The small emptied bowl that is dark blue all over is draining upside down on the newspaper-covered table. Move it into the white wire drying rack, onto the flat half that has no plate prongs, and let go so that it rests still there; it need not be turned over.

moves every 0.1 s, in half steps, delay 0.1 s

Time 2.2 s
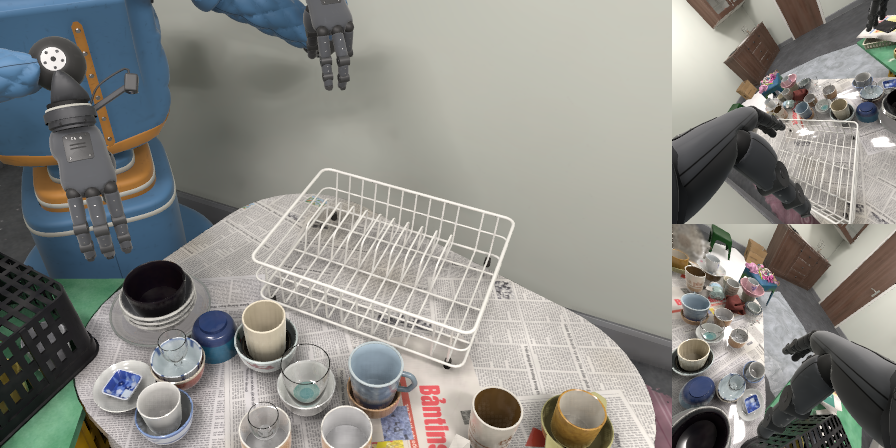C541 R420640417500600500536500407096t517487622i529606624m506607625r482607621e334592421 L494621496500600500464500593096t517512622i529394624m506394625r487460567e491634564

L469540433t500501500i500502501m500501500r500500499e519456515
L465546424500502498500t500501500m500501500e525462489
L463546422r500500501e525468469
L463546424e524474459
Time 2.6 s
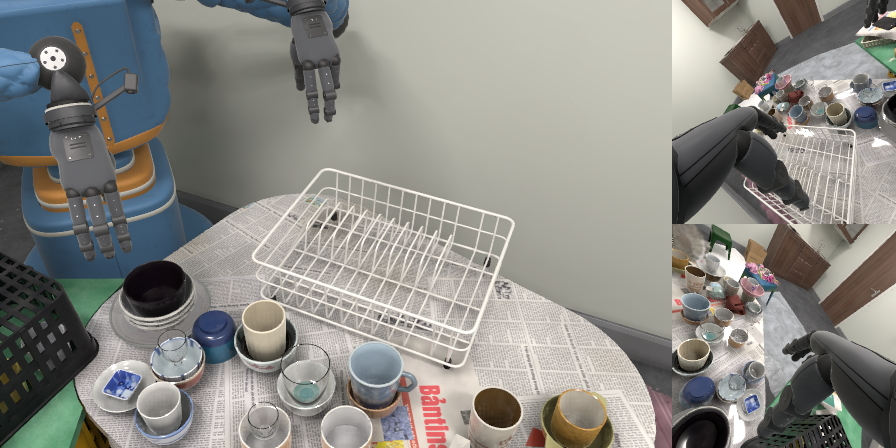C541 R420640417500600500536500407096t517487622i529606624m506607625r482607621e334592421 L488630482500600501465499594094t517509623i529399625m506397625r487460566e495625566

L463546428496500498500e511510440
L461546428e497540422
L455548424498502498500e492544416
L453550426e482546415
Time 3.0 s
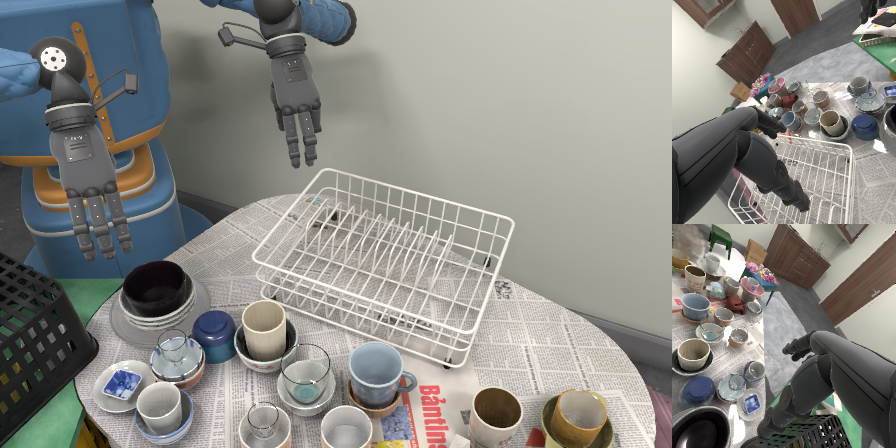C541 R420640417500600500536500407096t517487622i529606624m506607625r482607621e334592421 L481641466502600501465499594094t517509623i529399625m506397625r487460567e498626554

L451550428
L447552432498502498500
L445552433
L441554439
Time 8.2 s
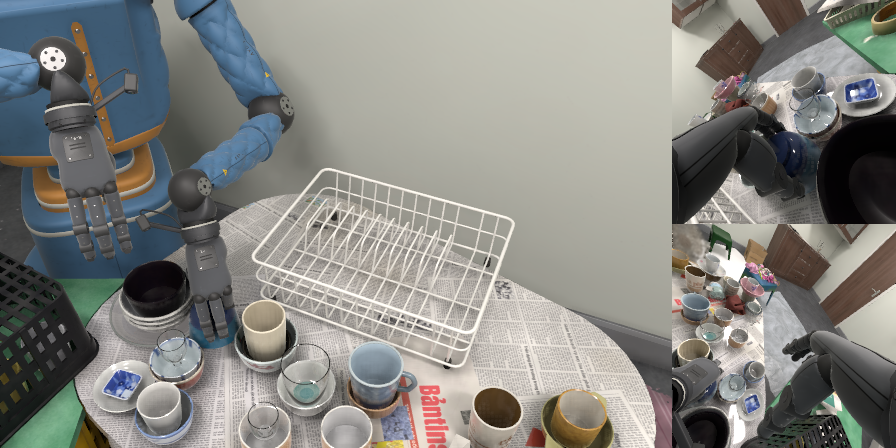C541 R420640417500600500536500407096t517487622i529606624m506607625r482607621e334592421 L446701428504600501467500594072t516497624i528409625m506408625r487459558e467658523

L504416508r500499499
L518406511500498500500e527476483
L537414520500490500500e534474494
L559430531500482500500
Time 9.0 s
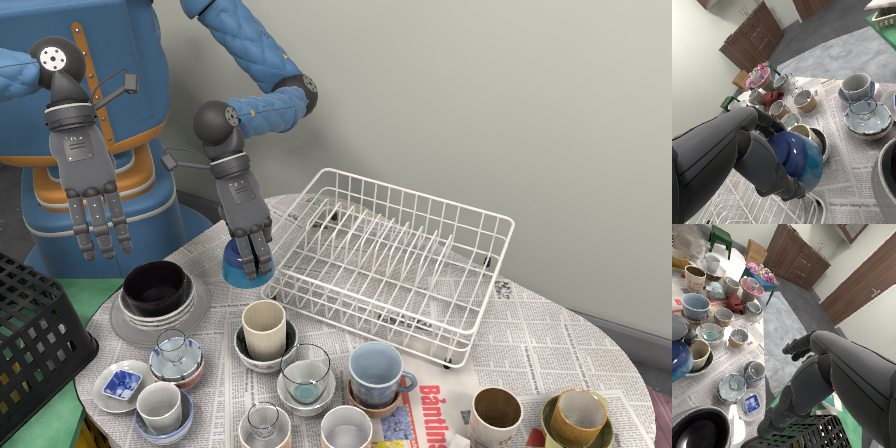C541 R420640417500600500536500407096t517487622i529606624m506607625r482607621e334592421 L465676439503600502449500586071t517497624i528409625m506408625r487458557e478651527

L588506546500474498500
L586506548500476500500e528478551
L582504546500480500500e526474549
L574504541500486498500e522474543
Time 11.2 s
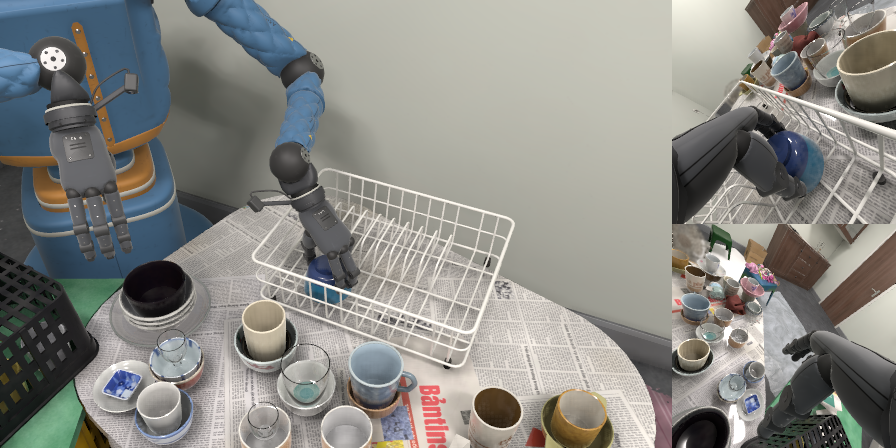C541 R420640417500600500536500407096t517487622i529606624m506607625r482607621e334592421 L496704454503600503430500572071t518497624i528409625m506409625r486457557e481650550

L500512502
hold
L498498500
hold
hold
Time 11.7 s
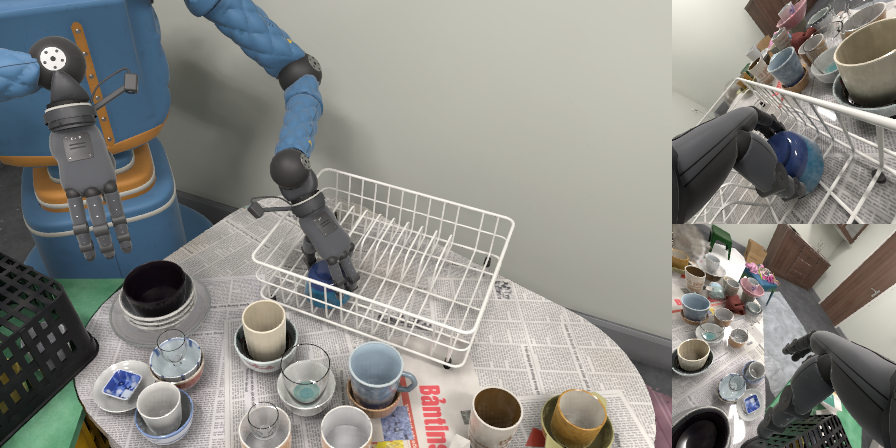C541 R420640417500600500536500407096t517487622i529606624m506607625r482607621e334592421 L496707454503600503430500572072t517497624i528409625m506409625r486457557e480651550

Lt501486500i499507500m500507499
L498496502t501500500i500501500m500501500
L498494502t500501500i500499500m500499500
L498490502t500501500i500498500m500498500
L500480500t500501500i500498500m500498500
L500470500t500502500i500497500m500497500
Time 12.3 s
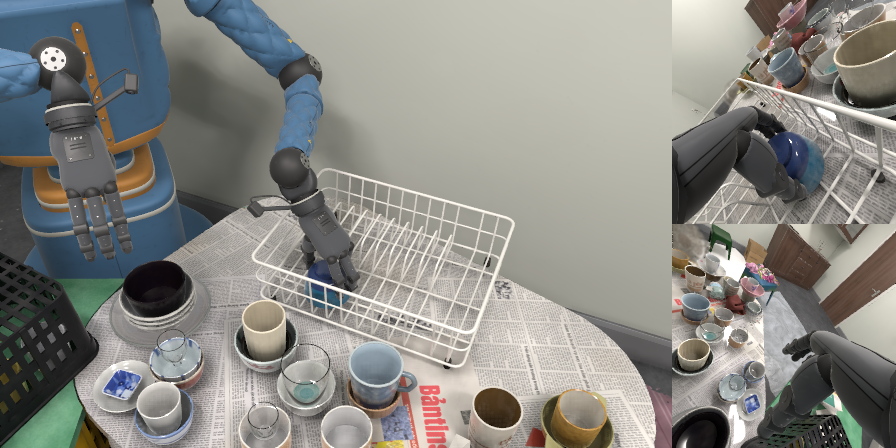C541 R420640417500600500536500407096t517487622i529606624m506607625r482607621e334592421 L496706454503600503430500572076t518500624i528407625m506407625r486457557e480651550

L500456502t500508499i501494500m500490500r500501504e516484497
L498444502t500511498i501492499m500487500r500501505e520480495
L498426500t500510498i501494499r500501505
L498414500i501495499r500501505
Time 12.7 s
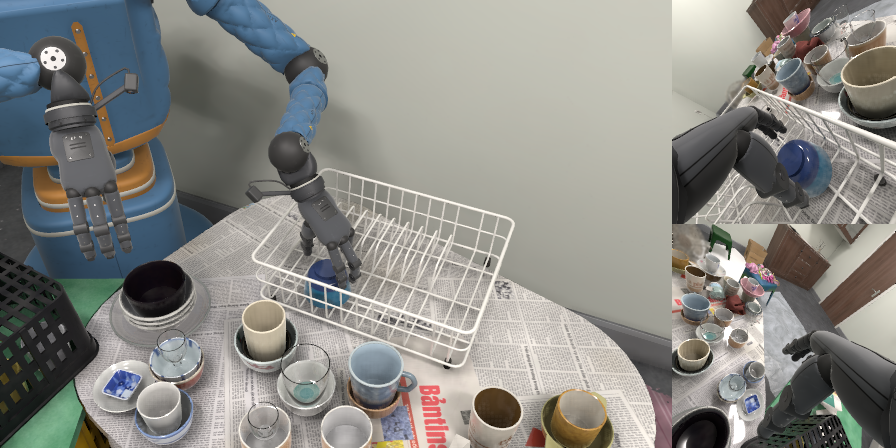C541 R420640417500600500536500407096t517487622i529606624m506607625r482607621e334592421 L496696454503600503430500572094t517508623i529400625m506396625r487458561e483647550

L500412500r500501505
L498422502i500497499r500501504
L498440500
L498460500
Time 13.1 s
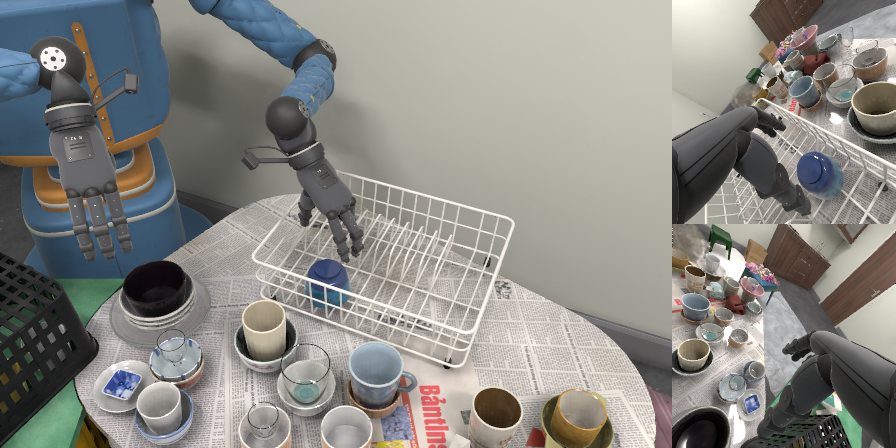C541 R420640417500600500536500407096t517487622i529606624m506607625r482607621e334592421 L496679454503600503430501572096t517512622i529395624m506393625r487459566e488643549

L500478500i500499500
L498492502
hold
hold
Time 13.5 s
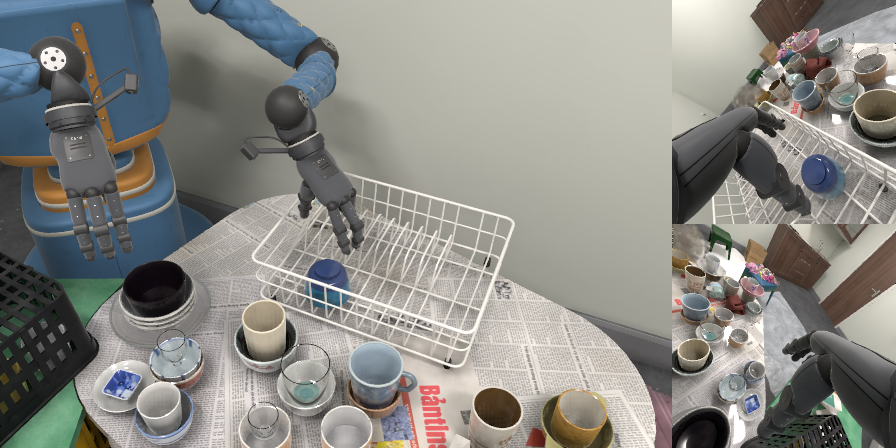C541 R420640417500600500536500407096t517487622i529606624m506607625r482607621e334592421 L496676454503600503430500572096t517512622i529393623m506393625r487460567e489641548

hold
hold
hold
hold
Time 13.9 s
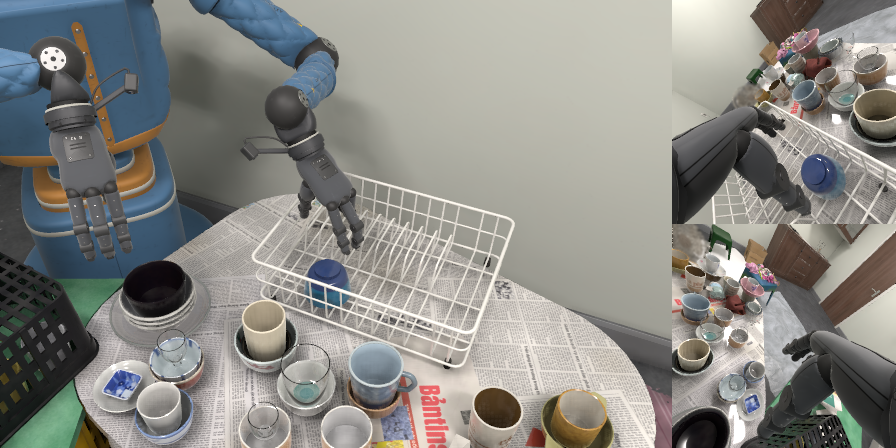C541 R420640417500600500536500407096t517487622i529606624m506607625r482607621e334592421 L496676454503600503430500572096t517512622i529394623m506393625r487460567e489641548

hold
hold
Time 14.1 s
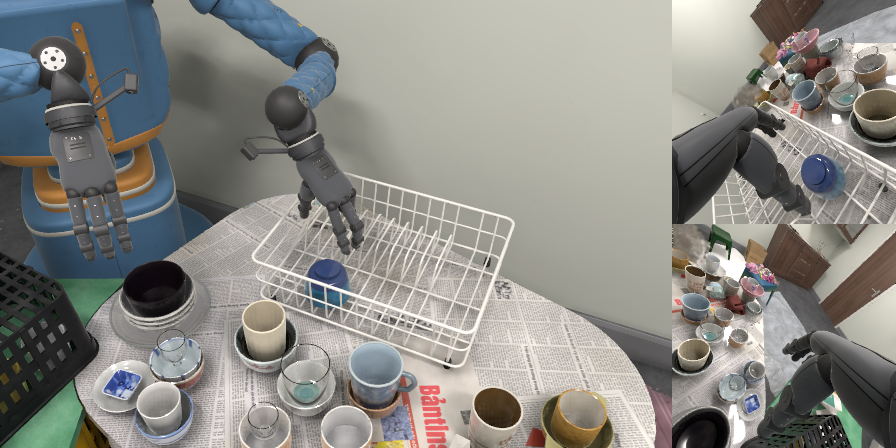C541 R420640417500600500536500407096t517487622i529606624m506607625r482607621e334592421 L496676454503600503430500572096t517512622i529394623m506393625r487460567e489641548

hold
hold
hold
hold
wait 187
done
